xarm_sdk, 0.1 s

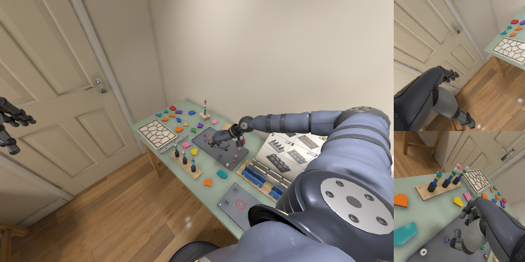R 453 -377 100, 0 0 -100, 75 66 0, 14, tips 18 27 106, 17 68 108, 6 43 74, -10 40 66, -22 39 59. L 549 217 439, 0 0 -100, -100 0 0, 96, tips 15 12 123, 21 -106 124, 4 -106 125, -13 -107 122, -28 -104 102. Base. Head -31 44. Camera 121 -42 671, 62 -37 -69, -51 -86 0
right.set_servo_cartesian([452.6, -376.9, 99.5, -179.9, -0.1, 131.4])
right.set_gripper_position(127)
right.move_thumb(17.7, 26.6, 106.0)
right.move_index(17.3, 68.3, 108.1)
right.move_middle(5.9, 43.5, 74.3)
right.move_ring(-9.6, 39.9, 66.4)
right.move_little(-21.6, 39.0, 59.2)
left.set_servo_cartesian([548.8, 216.5, 438.7, 179.9, 0.0, -90.0])
left.set_gripper_position(850)
left.move_thumb(15.1, 12.0, 123.1)
left.move_index(21.1, -105.7, 124.2)
left.move_middle(4.0, -106.2, 125.3)
left.move_ring(-12.6, -106.9, 121.5)
left.move_little(-28.1, -104.4, 102.2)
base.move(0.0, 0.0, 0.0)
head.move(-30.8, 43.5)

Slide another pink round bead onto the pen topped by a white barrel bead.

right.set_servo_cartesian([439.7, -408.7, 83.8, -179.9, -0.1, 141.0])
right.set_gripper_position(126)
right.move_thumb(17.7, 26.7, 106.0)
right.move_index(17.3, 68.2, 108.1)
right.move_middle(5.7, 43.7, 73.8)
right.move_ring(-9.6, 40.5, 66.0)
right.move_little(-21.4, 38.9, 59.2)
left.set_servo_cartesian([548.7, 216.5, 438.8, 179.9, 0.0, -89.9])
head.move(-30.7, 43.6)
